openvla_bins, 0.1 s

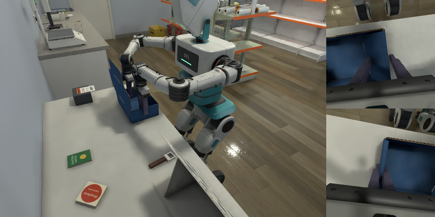R -226 -94 1364, 0 81 58, 46 51 -72, 9. L -116 6 1173, 2 82 57, 46 50 -73, 62. Base. Camera 1522, -1 -81 -58

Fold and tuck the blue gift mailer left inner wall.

128 128 128 128 128 128 0 129 130 129 128 128 128 124 128 128 128
